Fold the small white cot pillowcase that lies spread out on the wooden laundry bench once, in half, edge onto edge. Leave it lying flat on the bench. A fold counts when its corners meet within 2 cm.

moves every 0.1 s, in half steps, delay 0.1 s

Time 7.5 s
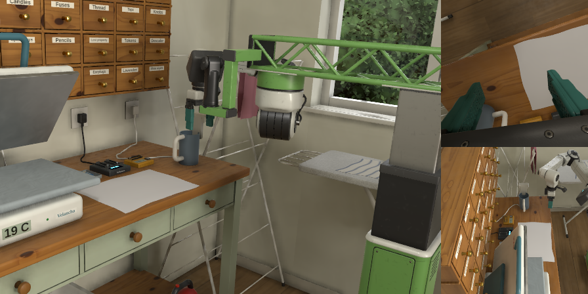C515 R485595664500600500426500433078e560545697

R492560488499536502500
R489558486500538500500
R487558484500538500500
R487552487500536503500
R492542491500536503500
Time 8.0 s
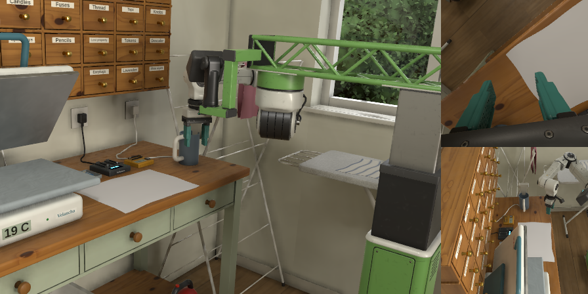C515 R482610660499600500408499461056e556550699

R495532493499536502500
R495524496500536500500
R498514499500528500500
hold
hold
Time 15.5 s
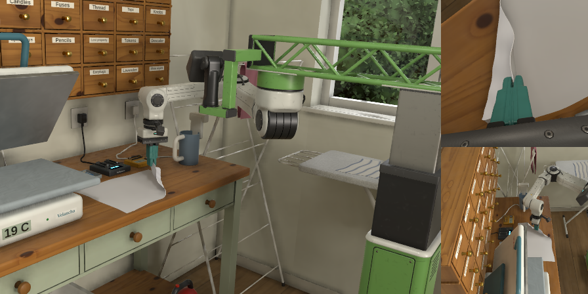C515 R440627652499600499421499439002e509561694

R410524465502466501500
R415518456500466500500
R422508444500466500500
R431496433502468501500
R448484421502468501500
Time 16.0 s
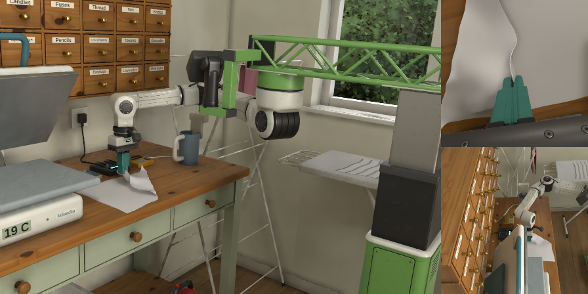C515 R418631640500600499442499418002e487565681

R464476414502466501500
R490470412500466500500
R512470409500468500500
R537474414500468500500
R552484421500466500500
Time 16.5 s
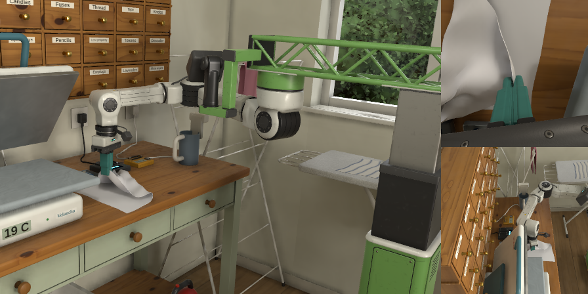C515 R414625618500600500469500405002e477561671

R557510436500466500500
R556538450500468500500
R541558472500468497500
R523564491500466497500
R510558503498466499500
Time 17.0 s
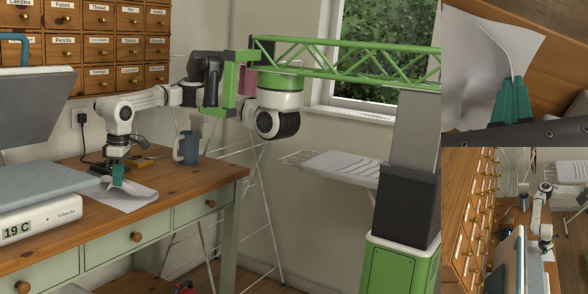C515 R427632605500600500498500400002e476566670

R506544505500470500500
R503524503500480500500
hold
hold
hold
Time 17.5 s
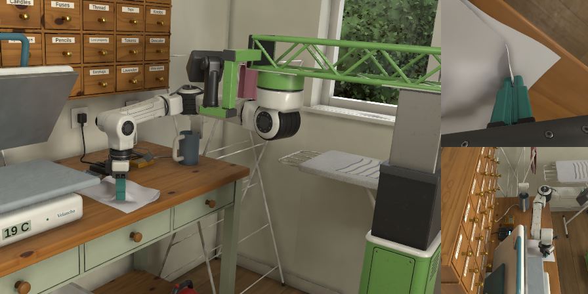C515 R428640606501600500516500401002e476569671

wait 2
R496484512
R492464522
R494440523
R499426514
R508418499
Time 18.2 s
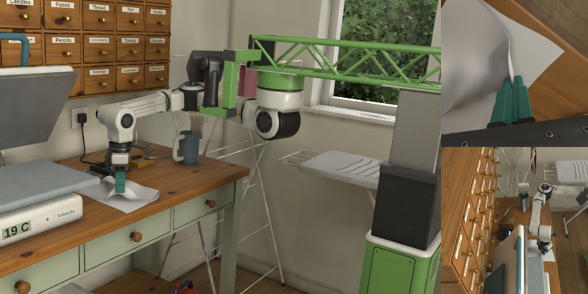C515 R427633609501600500516500401002e478566673

R520430482
R526480472
R525536469
R521572474
R519578474
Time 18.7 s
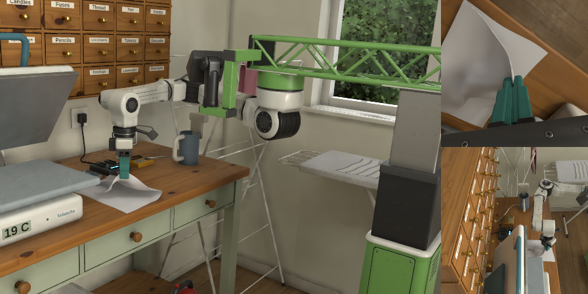C515 R432626604501600500516500401002e478562672

R516570471
R517556470
R514540473
R511528478
R507514485
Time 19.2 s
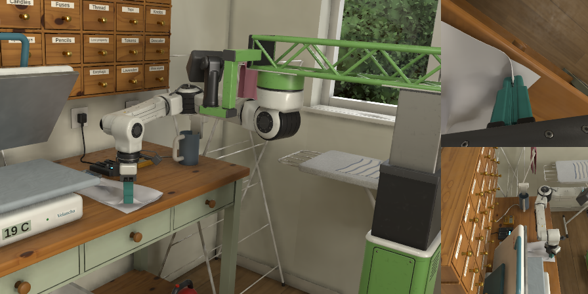C515 R435641597501600500516500401002e474570668

hold
hold
hold
R489500517502500501500e505506507
R475500534502498501500
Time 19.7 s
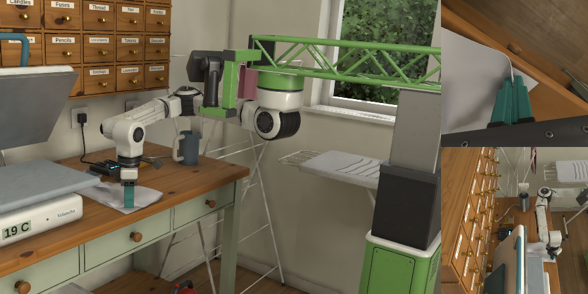C515 R435643597500600500516500401002e474570668

R459500554500486500500
R448500566499474502500
R446500572499466502500
R453498567502462501500
R473488533502464501500
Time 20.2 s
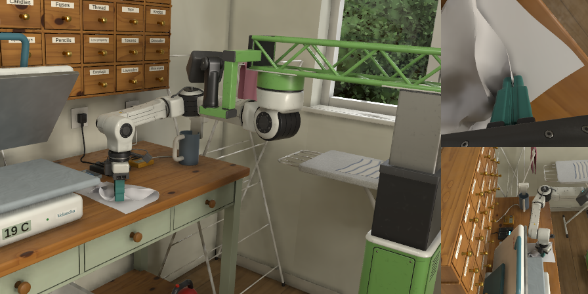C515 R423643613500600500538500408002e478571673

R498478493502470501500
R527474460500478500500
R551478444
R567486443500510500500
R570494449500528500500
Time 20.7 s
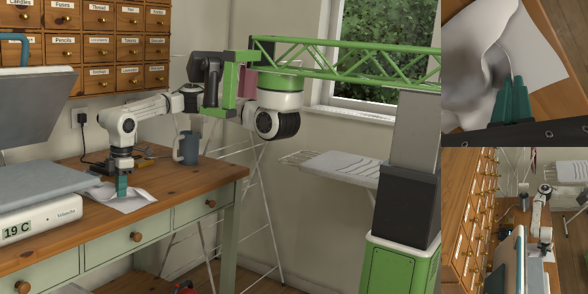C515 R431638605499600500550501413002e477567672

R552508455500534500500
R526520459498534499500
R501526467498536499500
R486522476500536500500
R487512487500524500500
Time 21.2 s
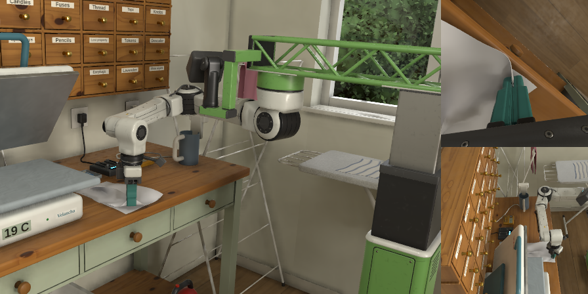C515 R437642595500600500520500402002e474570668

hold
R500500500
hold
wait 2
R500498500498502512500
R497496500498506524500
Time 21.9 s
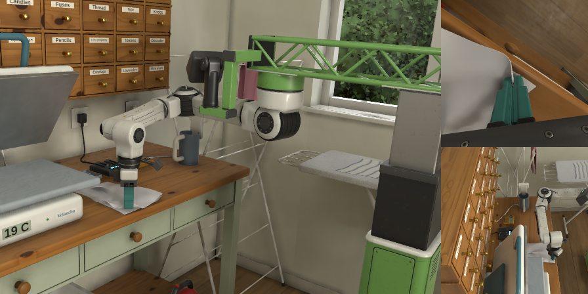C515 R436643595499600500516500401002e474570668

R497496500496508533500
R494496501497508536500
R494496501497508536500e518502520
R496494499497510536500
R497496500495508535500
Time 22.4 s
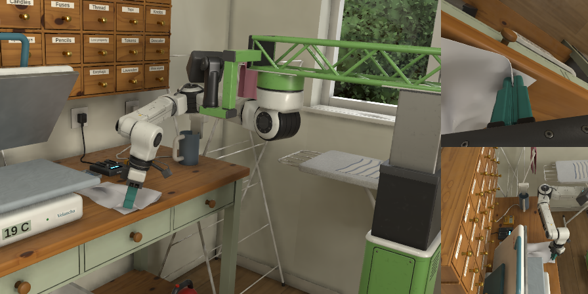C515 R435642595473596499510501400002e477568672

R497496500496506530500
R497498500498504519500
hold
hold
hold
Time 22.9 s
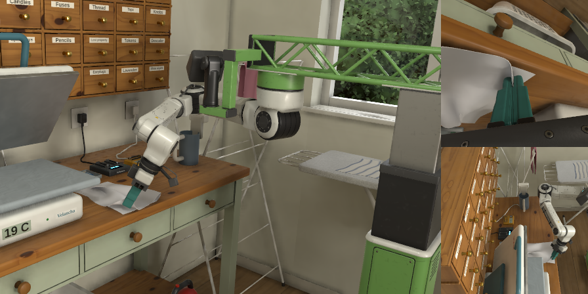C515 R434641595453588498505500400002e480569675

R500504500503498487500
R499506502504494473500
R497508500503492464500
R499506502503492461500
R499504502505492463500
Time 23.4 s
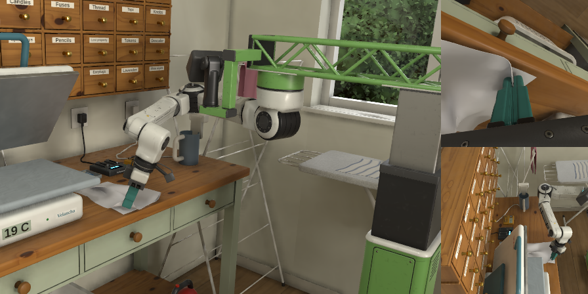C515 R434642595471596498509501400002e477568672

R500504500503492464500
R500504500502492468500
R498502499502494473500
R500500500501496483500
hold
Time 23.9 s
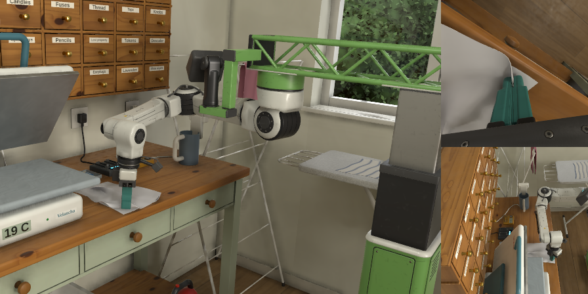C515 R434643595499600500516500401002e472570666

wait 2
R500500500500500500540
R500500500500500500540
R500500500500500500540
R500498500500500500540
R500498500500500500540
R500500500500500500540
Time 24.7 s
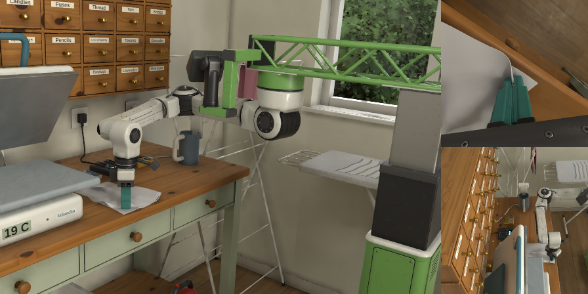C515 R434643595500600500516500401006e472570666

R500500500500500500540
R501500498500500500540
R501498498500500500540
R500498500500500500540
R500500500500500500538
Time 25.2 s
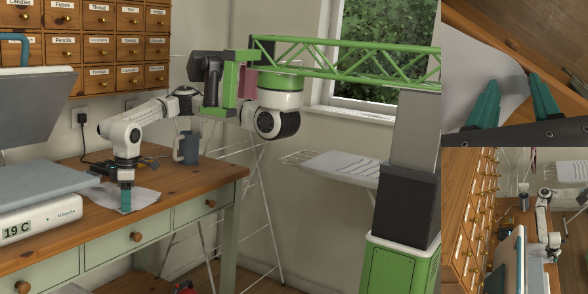C515 R434643595500600500516500401048e472570666

R500500500
hold
hold
hold
hold
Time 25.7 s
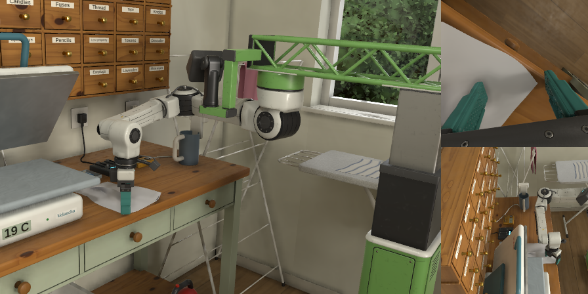C515 R434643595500600500516500401080e472570666

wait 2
R500490500500502500500
R500480500500506500500
R499468502500518500500
R497462503502530501500
R496456505502534501500
R496456505500534500500
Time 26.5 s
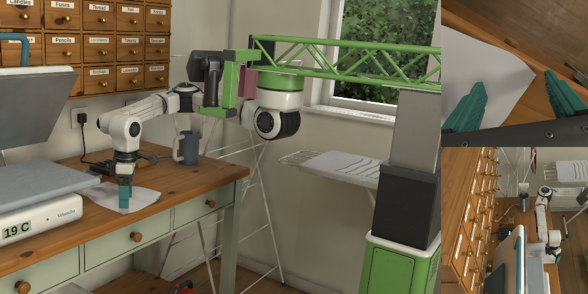C515 R433638595500600500504500400080e473566667

R494458508500536500500
R492458509500536500500
R490458510500534500500
R490458510500534500500
R490458510500536500500
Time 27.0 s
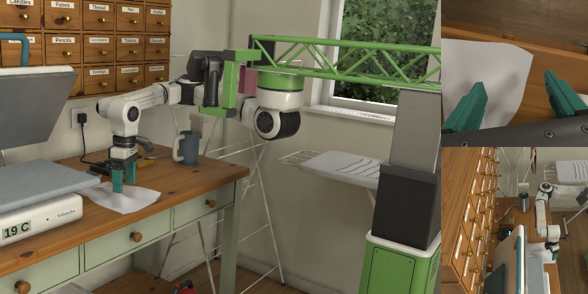C515 R431625598500600500470500405080e474558667

R491458511500536500500
R494464508500534500500
R496472505499532502500
R497484500500520500500
R500494500500508500500
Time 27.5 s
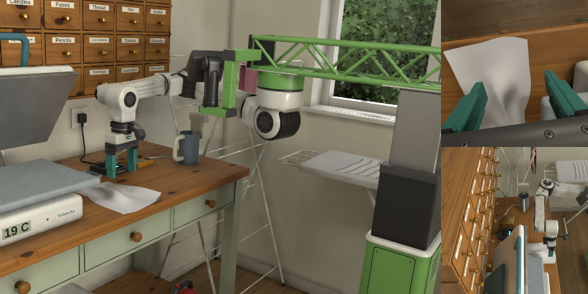C515 R429617599500600500444500417080e476554668

hold
hold
R500500500
R494500511500500500460
R483502527500500500460
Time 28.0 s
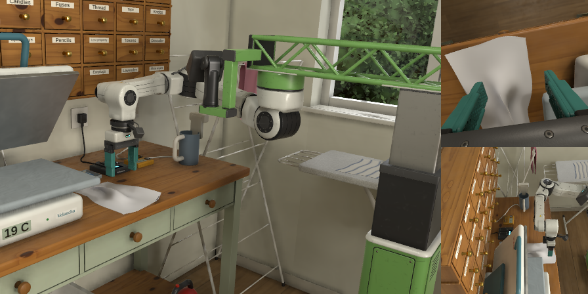C515 R429616600500600500441500419080e476553668

R471504548500500500460
R460508565
R454514576
R451518579
R451524576
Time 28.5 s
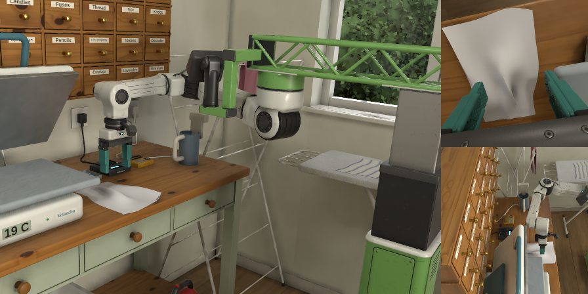C515 R420619615500600500441500419078e479556673

R449530575502500501460
R450536570502500501460
R452540569500498500460
R456546557500498500460
R462548544502500501462
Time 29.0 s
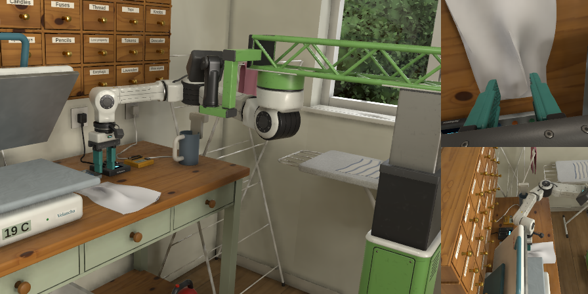C515 R407628633501600500442500419033e479564673

R471546526
R481544513
R487538500
R488528493499500502500
R490522490
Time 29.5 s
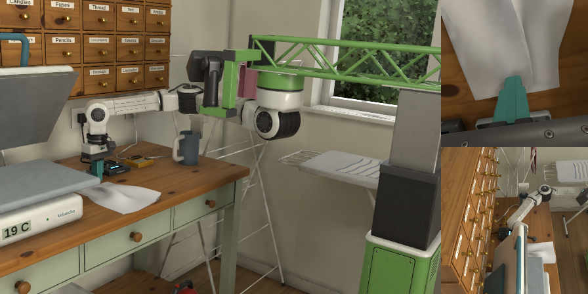C515 R401639638500600500442500419000e476570670

R493518489
R495514491
R495512493
R497508495
hold
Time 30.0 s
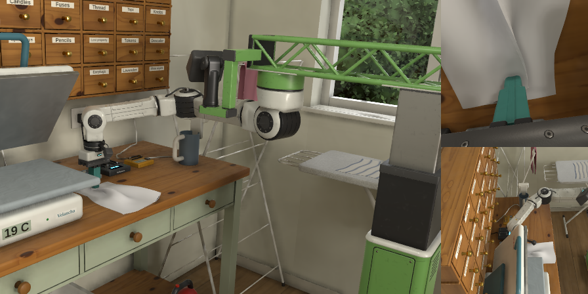C515 R399643636500600500442500419000e474572668

hold
hold
R497500500
R494500501
R490500502
R489500504
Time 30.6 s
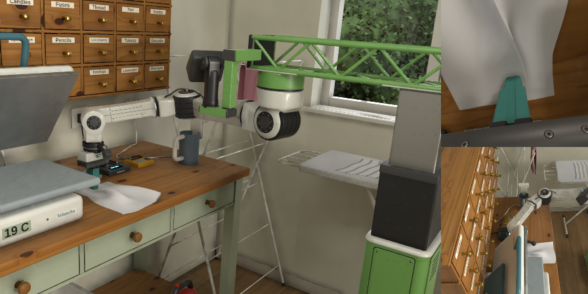C515 R398644636500600500442500419000e473573668

R490500502
R492500501
R494498501
hold
hold
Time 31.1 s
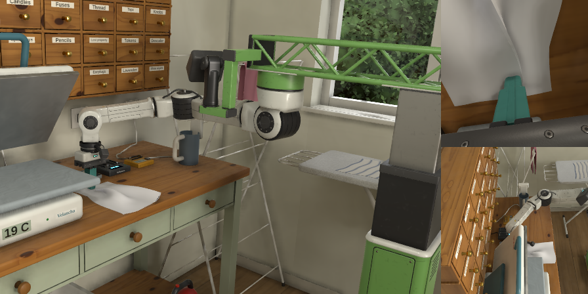C515 R396644636500600500442500419000e472573666

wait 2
R499502502
R500502500501500498500
R500504500
hold
R500502500
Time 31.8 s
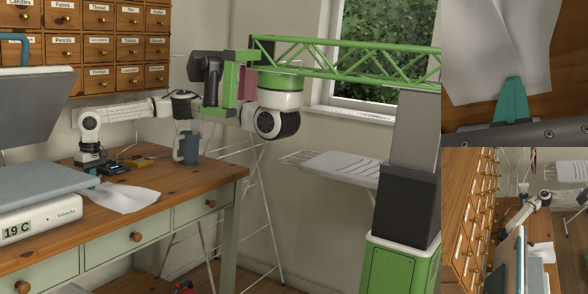C515 R396644636500600501442501419000e472573666

R501502498
R501504498
R500504500
R500500500
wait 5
R497500500
R492500501
R486500499
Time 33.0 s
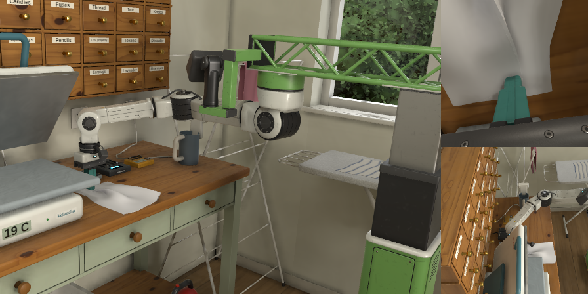C515 R395645636501600500442501419000e471573665

R483500499
R483500502
R486500501
hold
R497498500
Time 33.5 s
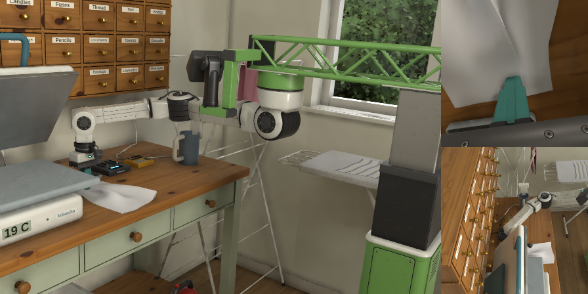C515 R392645636501600500442501419000e469574662

R502486501
R504474501
R516466503
R526466503
R530474501
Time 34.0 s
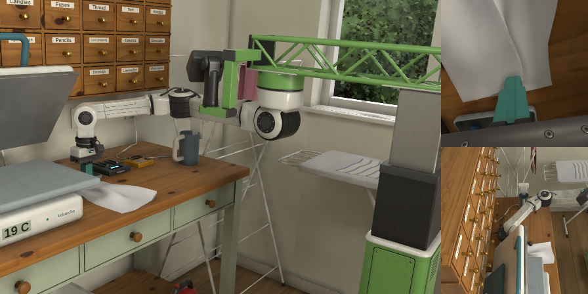C515 R395639637500600501442501419000e471570665

R527484499
R518494497
hold
hold
hold
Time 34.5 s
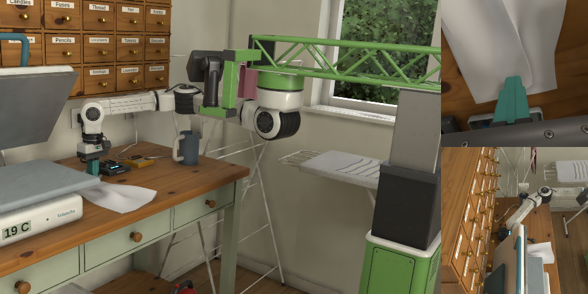C515 R398637636500600501442501419000e474569668

R485498493489500507500
R470498486481500513500
R456500482477500515500
R448502478478500518500
R444508477478500518500
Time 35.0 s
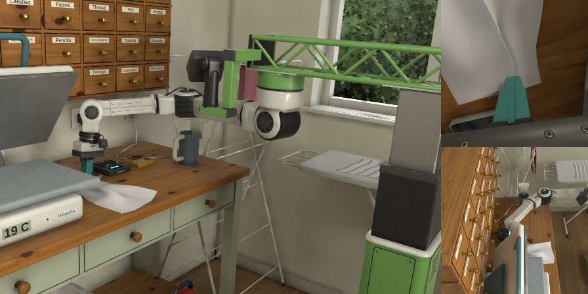C515 R390637633490599486443483420000e474574668

R447512480478500518500
R457518483481500513500
R470518489487500510500
R482518493492500506500
R491516495
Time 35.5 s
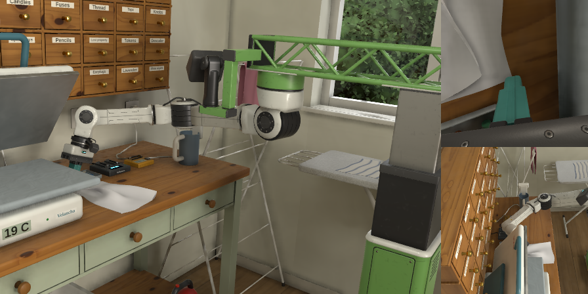C515 R380641629480594472445466424000e472582665

hold
hold
R502500501
hold
hold
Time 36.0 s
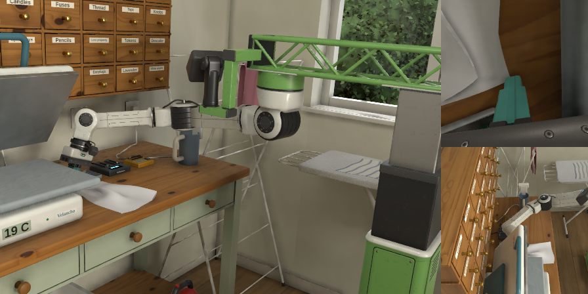C515 R380642629480594472445465424000e472583664

R500500500
R500504500
R500508500
R500506500
R500504500
R500502500
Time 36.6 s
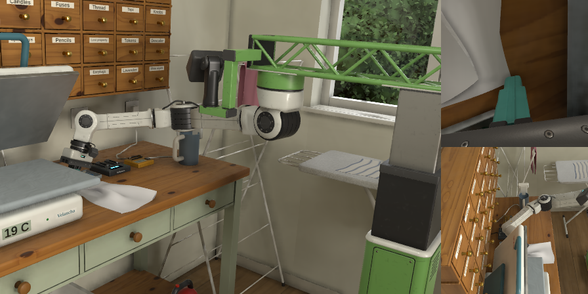C515 R380644629480594472445465424000e472583664

R500504500
hold
R500502500
R500500500
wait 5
R503500503
R506500505
